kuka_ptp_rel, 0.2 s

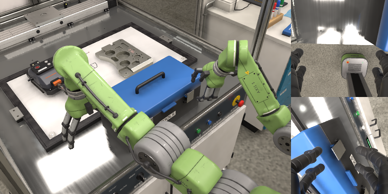R joints -4 7 42 86 127 136 -22, 615 -170 1085, 48 0 -88, -79 44 -43, 60, tips 18 -39 147, 18 38 147, -18 38 147, -18 -38 147. L joints 8 56 33 28 111 158 -167, 676 281 1155, 0 0 -100, 0 -100 0, 126, tips 18 74 147, 18 -74 147, -18 -74 147, -18 74 147. Torso joints 780. Camera 127 485 1798, 57 -45 -69, -65 -76 -4

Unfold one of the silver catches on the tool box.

R: PTP_REL {A1 -0.62, A2 -2.43, A3 -5.23, A4 7.55, A5 3.73, A6 -6.67, A7 -2.97}
R: GRIP(60.3)
L: PTP_REL {A1 0.00, A2 -1.22, A3 7.73, A4 -10.45, A5 8.95, A6 -10.45, A7 8.95}
SET_torso({t1 4.2})
